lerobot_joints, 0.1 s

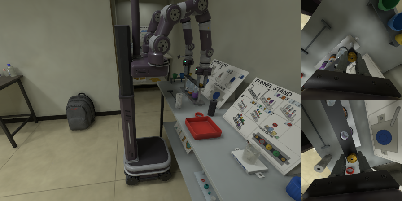R joints -9 22 38 102 0 17 107, 385 -137 155, -1 0 -100, 99 -13 -1, 38. L joints -8 22 39 103 1 17 -44, 384 142 155, 0 -1 -100, 78 63 0, 27. Torso joints 830. Base. Camera -114 -1056 533, 13 88 -46, 99 -14 0
{"right_j1.pos": -9.1, "right_j2.pos": 22.5, "right_j3.pos": 38.1, "right_j4.pos": 102.3, "right_j5.pos": -0.2, "right_j6.pos": 17.4, "right_j7.pos": 106.9, "right_grip.pos": 40, "left_j1.pos": -8.2, "left_j2.pos": 21.7, "left_j3.pos": 38.8, "left_j4.pos": 102.7, "left_j5.pos": 1.0, "left_j6.pos": 16.7, "left_j7.pos": -43.7, "left_grip.pos": 28, "t1.pos": 830.0, "forward.pos": 0.0, "left.pos": 0.0, "turn_left.pos": 0.0}

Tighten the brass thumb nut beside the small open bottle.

{"right_j1.pos": -9.0, "right_j2.pos": 22.8, "right_j3.pos": 37.8, "right_j4.pos": 102.0, "right_j5.pos": 0.5, "right_j6.pos": 18.1, "right_j7.pos": 90.7, "right_grip.pos": 40, "left_j1.pos": -8.2, "left_j2.pos": 21.7, "left_j3.pos": 38.8, "left_j4.pos": 102.8, "left_j5.pos": 1.1, "left_j6.pos": 16.7, "left_j7.pos": -43.9, "left_grip.pos": 18, "t1.pos": 830.0, "forward.pos": 0.0, "left.pos": 0.0, "turn_left.pos": 0.0}
